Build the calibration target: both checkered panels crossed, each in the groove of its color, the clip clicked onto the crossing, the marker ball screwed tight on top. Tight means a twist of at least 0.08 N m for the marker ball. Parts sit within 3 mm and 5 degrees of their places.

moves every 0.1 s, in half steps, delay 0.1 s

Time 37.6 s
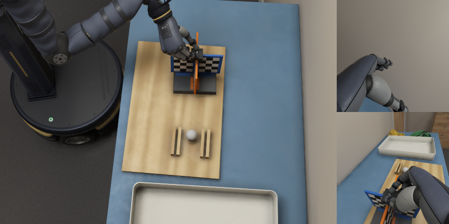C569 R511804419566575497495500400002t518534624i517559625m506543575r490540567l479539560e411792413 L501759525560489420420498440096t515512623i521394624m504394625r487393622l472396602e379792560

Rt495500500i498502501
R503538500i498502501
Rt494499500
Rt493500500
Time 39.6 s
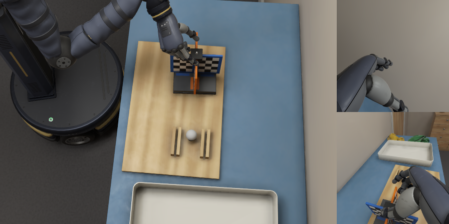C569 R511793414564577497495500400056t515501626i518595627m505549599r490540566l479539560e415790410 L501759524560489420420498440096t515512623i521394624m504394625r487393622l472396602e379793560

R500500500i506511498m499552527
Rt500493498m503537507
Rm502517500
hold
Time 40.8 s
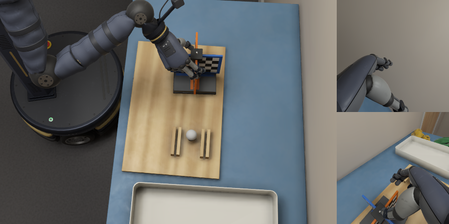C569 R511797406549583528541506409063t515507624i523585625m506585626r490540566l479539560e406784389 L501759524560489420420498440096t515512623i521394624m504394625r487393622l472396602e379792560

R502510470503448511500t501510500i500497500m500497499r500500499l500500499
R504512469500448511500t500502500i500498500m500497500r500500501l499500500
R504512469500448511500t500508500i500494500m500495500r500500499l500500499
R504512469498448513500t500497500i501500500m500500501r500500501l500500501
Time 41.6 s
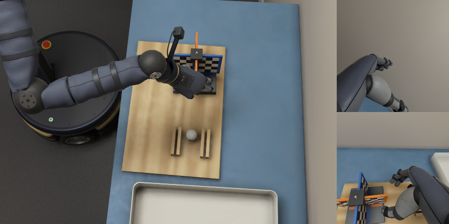C569 R511802395501589546591517463058t515511625i524584625m506584625r490540567l479539560e409761363 L501759524560489420420498440096t515512623i521394624m504394625r487393622l472396602e379793560

R503512475493448510500
R503512475491448508500
R502512476491446505500
R500514477490446507500
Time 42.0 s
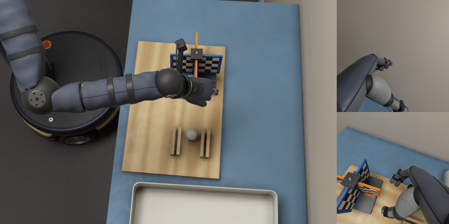C569 R511805389479591536597522500058t515511625i523584625m506584625r490540567l479539560e418757362 L501759524560489420420498440096t515512623i521394624m504394625r487393622l472396602e379793560

R500514477489448505500
R502514479487448504500
R502514479487448504500
R502516479487448501500
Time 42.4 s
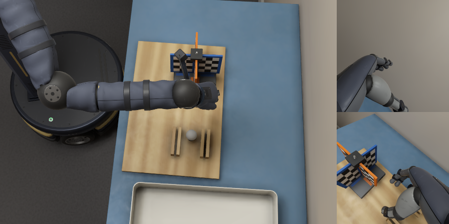C569 R510808383465592517589528535058t515511625i523584625m506584625r490540567l479539560e428755366 L501759524560489420420498440096t515512623i521394624m504394625r487393622l472396602e379793560

R499516479487448501500
R498516477487448498500
R499516479487448498500
R496516479487448498500
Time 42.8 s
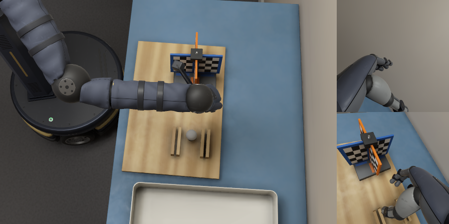C569 R510812377463593494570532564058t515511625i523584625m506584625r490540567l479539560e435754369 L501759524560489420420498440096t515512623i521394624m504394625r487393622l472396602e379793560

R496516479487446495500
R496518479489446494500
R496518479489448494500
R495518477490448493500
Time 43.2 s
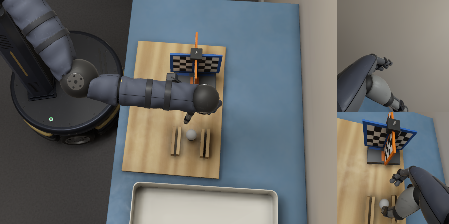C569 R510816372473592473542537583058t515511625i523584625m506584625r490540567l479539560e439753371 L501759524560489420420498440096t515512623i521394624m504394625r487393622l472396602e379793560

R493522476490448493500
R495524474490448490500
R495526477492450489500
R495526480495460491500
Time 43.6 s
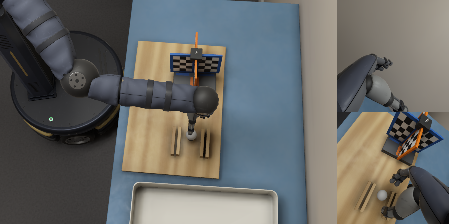C569 R510821366493591460510541591058t515511625i523584625m506584625r490540567l479539560e438753371 L501759524560489420420498440096t515512623i521394624m504394625r487393622l472396602e379793560

R497524486497472494500
R499516493497486497500
hold
R499500501500498500500
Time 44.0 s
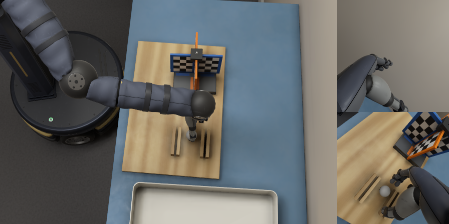C569 R509825364501590457499543590058t515511625i523584625m506584625r490540567l479539560e438754371 L501759524560489420420498440096t515512623i521394624m504394625r487393622l472396602e379793560

hold
hold
R500520500500502500500t500504500i500496500m500496500
R500540500t500512500i500488500m500488500
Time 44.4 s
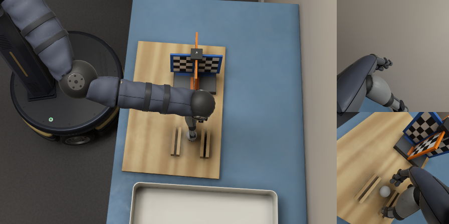C569 R509826364501591458499542591057t515511625i523583626m506583625r490540567l479539560e438754372 L501759524560489420420498440096t515512623i521394624m504394625r487393622l472396602e379793560

R500546503i500488500m500488500
R501540501t500511500i500488500m500488500
R500532500t500510500i500492500m500489500
R500522500t500508500i500494500m500495500
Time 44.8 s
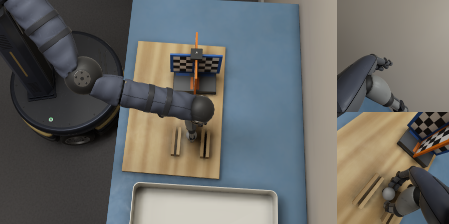C569 R509835364500591458499542591028t515525625i524568626m506568625r490540567l479539560e440757376 L501759524560489420420497440096t515512623i521394624m504394625r487393622l472396602e379793560

Rt500500499i500497500
R499506501t500507498i500497499m500498499r500500499l500500499
Rt501514496i499495498m500495498r500500497l501500497
Rt502519495i499493498m500493497
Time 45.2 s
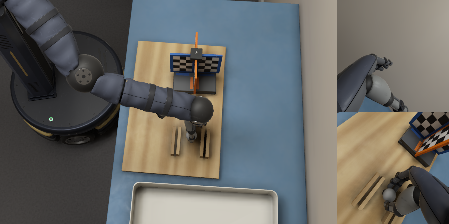C569 R509836364501590457499543590026t515524624i524566625m506566625r490540565l479539559e441758377 L501759525560489420420498440096t515512623i521394624m504394625r487393622l472396602e379793560

Rr500500497l501501497
Rt502519495r500500497l501500497
Rt501518496i499493498r500500497
R499502501r500500497l500500498
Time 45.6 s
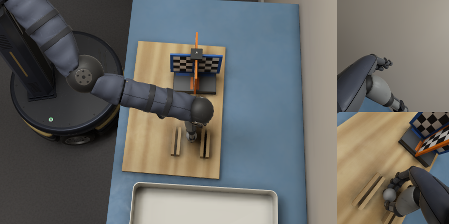C569 R509836364501590457499543590025t515525624i524566625m506566625r490540561l480539555e441758377 L501759525560489420420498440096t515512623i521394624m504394625r487393622l472396602e379793560

R499494501r500500497l500500498
R499480501
R500458500t502517495i499492498r500501497l500501498
R500444500
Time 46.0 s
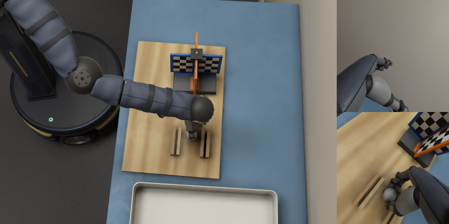C569 R509832364501590457499543590025t515526624i524566625m506566625r491540559l479539553e439756374 L502759524560489420420497440096t515512623i521394624m504394625r487393622l472396602e379793560

R500458500
hold
Rm500492498r499501499l500501499
hold
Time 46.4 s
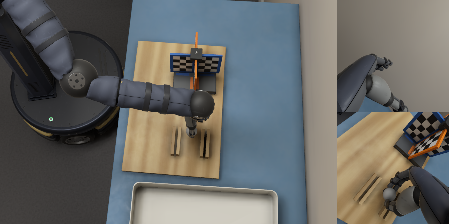C569 R509826364501591458499542591025t515526624i524566625m506567625r490541557l479540552e438755372 L501759525560489420420498440096t515512623i521394624m504394625r487393622l472396602e379793560

R500496503
R500472511500498500500m499492497r500502499l500501499
R501444524500494500500
R500424547501490501500
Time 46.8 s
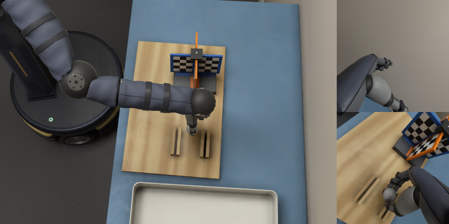C569 R510821367502591457497543590025t515526624i524566625m506566625r490543556l478542551e437753370 L501759524560489420420498440096t515512623i521394624m504394625r487393622l472396602e379793560

R503414567501486501500e499476484
R504412579500482500500
R504418585500480500500
R504424588501478501500
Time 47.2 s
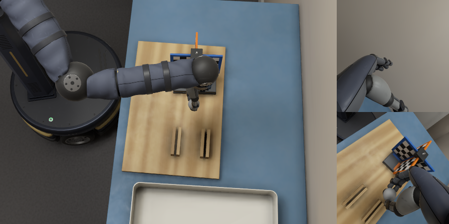C569 R510802383507591458486542589025t515526624i524566625m506566625r490543556l478542550e438749368 L501759524560489420420498440096t515512623i521394624m504394625r487393622l472396602e379792560

R505428592501478501500
R506436599501478501500
R505448603500476500500
R505478606499476501500
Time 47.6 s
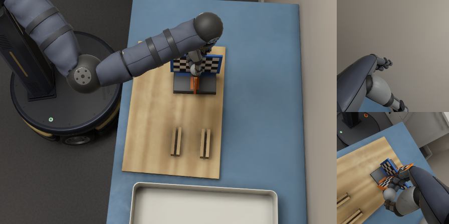C569 R512789404514591460470542586025t515526624i524566625m506566625r490543556l478542550e445749374 L501759524560489420420498440096t515512623i521394624m504394625r487393622l472396602e379792560

R505510598500478503500
R504536565501484501500
R502546528
R498534507
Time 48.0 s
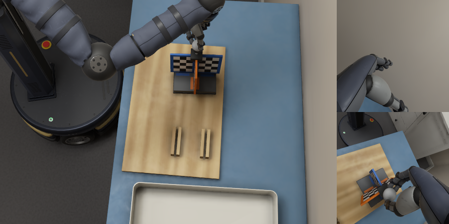C569 R513794419518591462460542582025t515526624i524566625m506566625r490543556l478542550e450753383 L502759525560489420420497440096t515512623i521394624m504394625r487393622l472396602e379792560

hold
hold
hold
R500502500
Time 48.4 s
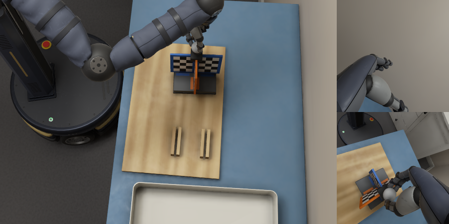C569 R512796419518591462460542582025t515526624i524566625m506566625r490543556l478542550e450754383 L501759524560489420420498440096t515512623i521394624m504394625r487393622l472396602e379792560

R501504499
R501506499
R500508500
R499510501
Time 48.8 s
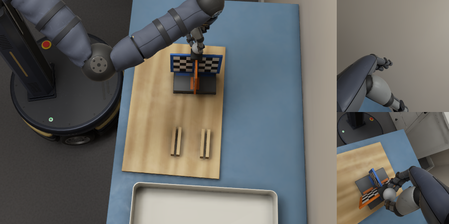C569 R513797419518591462460542582025t515526624i524566625m506566625r490543556l478542550e450754383 L501759524560489420420498440096t515512623i521394624m504394625r487393622l472396602e379792560

R499508501
R500504500
hold
hold
R503502500500522500500t503520494i498489497m500491496l500500501
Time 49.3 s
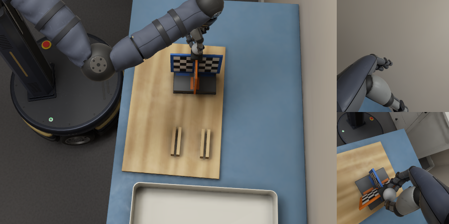C569 R513798419518591462460542582025t515526624i524566625m506566625r490543556l478542550e449754383 L501759525560489420420498440096t515512623i521394624m504394625r487393622l472396602e379792560

R504502502500548500500t504529490i498485495m500486494
R506504500500576500500t504530489i498484495
R508502500500594500500t504531489m500486494
R509502497500602500500l501500500
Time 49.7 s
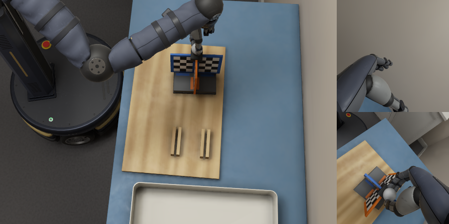C569 R513798419497591458505542591024t515526624i524566625m506566625r490543556l478542551e448756383 L501759525560489420420498440096t515512623i521394624m504394625r487393622l472396602e379792560

R509504497500604500500
R507504496500604500500
R506504494500604500500
R506504494500604500500
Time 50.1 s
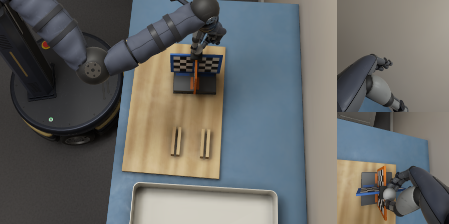C569 R513798419468591472567542562024t515526624i524565625m507566625r490543556l478542551e445759383 L501759525560489420420498440096t515512623i521394624m504394625r487393622l472396602e379792560

R504504493499604499500
R503504492499604499500t504529489
R500504492500606500500
R500504492500606500500
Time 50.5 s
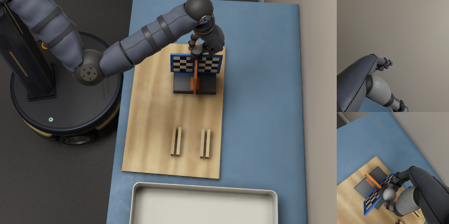C569 R514798418458591502591542497024t515526624i524565625m507566625r490543556l478542551e442764384 L501759524560489420420498440096t515512623i521394624m504394625r487393622l472396602e379792560

R499504493499604501500
R496504493499604501500
R494504494497602500500
R494504497497586500500
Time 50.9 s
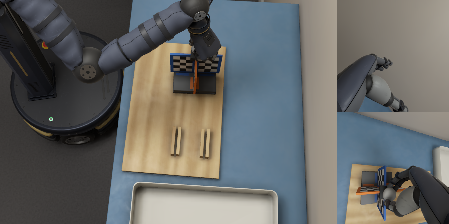C569 R513798418471591531563542435024t515526624i524565625m507566625r490543556l478542551e441769389 L501759524560489420420498440096t515512623i521394624m504394625r487393622l472396602e379792560

R496504498500566500500
R497504500500538500500
R499504501499514501500
hold
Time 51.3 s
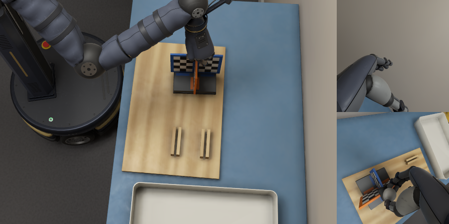C569 R513798417482591538540542419024t515526624i524565625m507566625r490543556l478542551e441771393 L501759524560489420420498440096t515512623i521394624m504394625r487393622l472396602e379792560

hold
Rt502515496i498492498m499493498
Rt500499500i500499500m500499500
R501504501500498500500t500499500i500502500m500501500
R501504501500490500500t500498500i500503500m501503500
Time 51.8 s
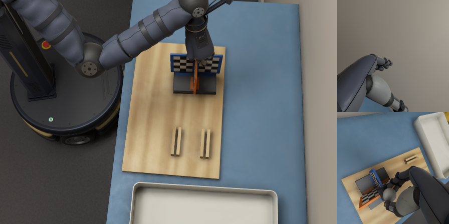C569 R513798417482591538541542419027t515524624i524566625m507566625r490543556l478542551e441771393 L501759524560489420420498440096t515512623i521394624m504394625r487393622l472396602e379792560

R503502503500468500500t500498500i500504500m500504500
R504500504500444500500t500496500i500505500m500505500r500499502l500499501
R504500504500420500500t500497500r500500504l501498505
R503500506500400500500t500499500r500499505l500499503
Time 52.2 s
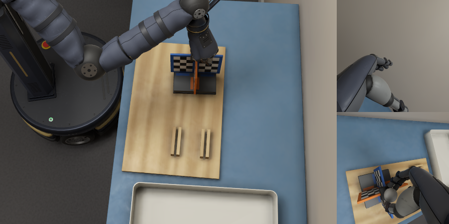C569 R514799418468591528569542441036t515521624i524572625m507572625r490543558l478541553e441769389 L501759525560489420420497440096t515512623i521394624m504394625r487393622l472396602e379792560

R504498507501392499500i499501500r500497505l501498504
R503498509501392499500r500497504l501498503
R501500510501392499500r500498503
R498498510501390499500r500500502l500500502
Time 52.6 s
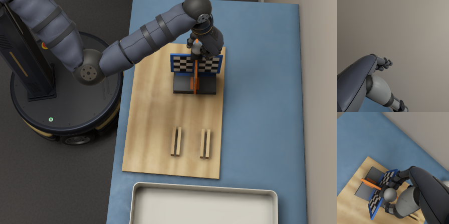C569 R514799419458591496590542509037t515521624i523572625m507572625r490540563l479538557e442763384 L501759524560489420420498440096t515512623i521394624m504394625r487393622l472396602e379792560

R496498510501390499500r500500502
R496498507501392499500l500500501
R494500506500392500500r500500502l500500501
R491500505500390500500l500500501
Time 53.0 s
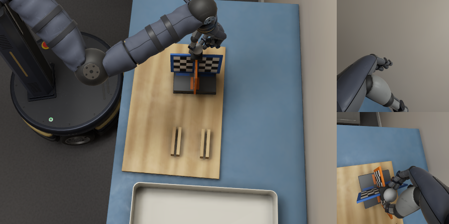C569 R513798419474591466555542572037t515521624i523572625m507572625r490540565l479539559e445759383 L501759524560489420420498440096t515512623i521394624m504394625r487393622l472396602e379792560

R490500504501390501500
R490500501501390501500
R490500498501390499500
R492500497501392499500
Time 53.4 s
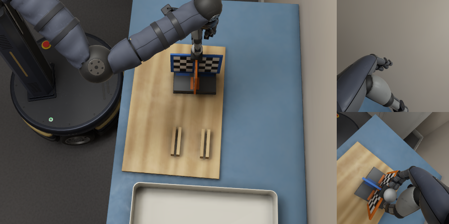C569 R513798419507591459484542589037t515521624i523572625m507572625r490540566l478539559e448755382 L501759525560489420420497440096t515512623i521394624m504394625r487393622l472396602e379792560

R492498494500392500500
R493498493500390500500
R494500494501390501500
R496500493501392501500
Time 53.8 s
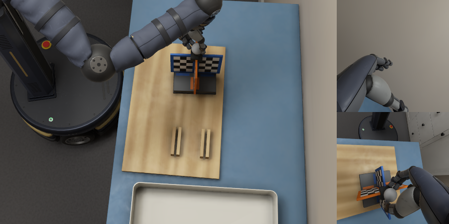C569 R512798419535591477424542549037t515521624i523572625m507572625r490540566l478539559e450752381 L501759524560489420420498440096t515512623i521394624m504394625r487393622l472396602e379792560

R497500491500392500500e507470485
R500500492500394500500e508460479
R500500492500408500500e508458479
R500500494500428500500
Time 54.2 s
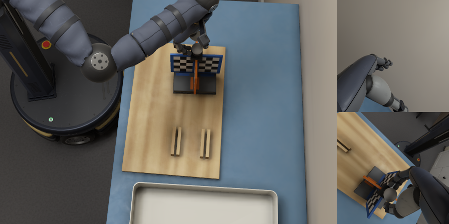C569 R512798418541591508411542483037t515521624i523572625m507572625r490540566l478539559e451744377 L501759524560489420420498440096t515512623i521394624m504394625r487393622l472396602e379793560

R502500496500460500500
hold
hold
hold
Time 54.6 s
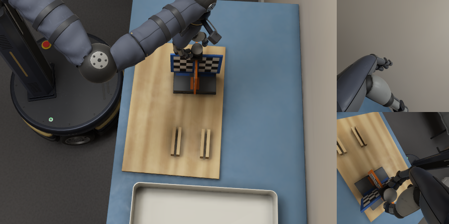C569 R512799418539591515415542467037t515521624i523572625m507572625r490540566l478539559e451743376 L501759525560489420420498440096t515512623i521394624m504394625r487393622l472396602e379793560

Rt500508500i500495500m500496500
Rt500510500
Rt500504500i500495500m500496500
Rt500497500i500495500m499500500
R500500500500502500500t501506498i500497499m499498499r500500499
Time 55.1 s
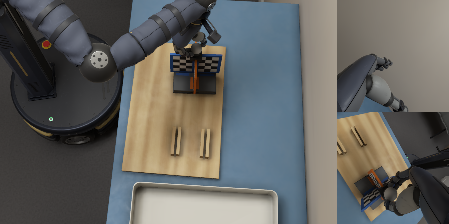C569 R512798418539591515415542468029t515524625i524567626m507569625r490540566l478539559e451743376 L501759525560489420420498440096t515512623i521394624m504394625r487393622l472396602e379793560

R501500501500508500500t502520495i499493498m499492498r500500498l500501498
R498500504500528500500t502526493i499492497m500490497r500500497l501500497
R497500506500554500500t502519495i499492498m500492498r500500497l501501497
R498500507500580500500t502520494i499490497m500490496r500500497l501501497
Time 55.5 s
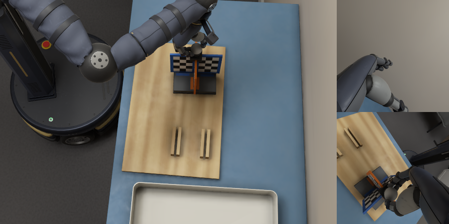C569 R512798418542591506410542486025t515528624i524567625m506568625r490540563l479539557e451744377 L501759524560489420420498440096t515512623i521394624m504394625r487393622l472396602e379793560

R500500508500600500500t502522493i498489497m500489496r500500497
R501500510500608500500r500500497l500500498e500508506
R504500510500608500500t503523492i498489497r500500497l500500498
R505500509500608500500t503526490i498487496m499487495l500500498
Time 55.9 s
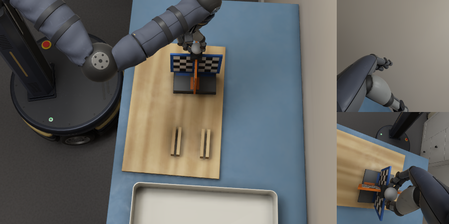C569 R512798419534591475427542553025t515528624i524567625m506568625r490540560l479540554e451746379 L501759524560489420420498440096t515512623i521394624m504394625r487393622l472396602e379793560

R506502506500608500500t503529489i498486496m499486495r500501497l500501498
R507502504500608500500l500501498
R507502504500608500500
R508502503500608500500r499501499l500501499
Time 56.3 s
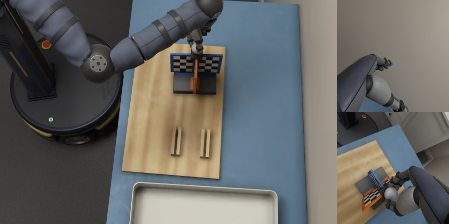C569 R513798419505591458488542590024t515528624i524567625m505568625r490541557l478541551e450749379 L501759524560489420420498440096t515512623i521394624m504394625r487393622l472396602e379793560

R508502500500608500500
R509502497499608499500
R507502496499608499500r500502499
R506502494499608499500
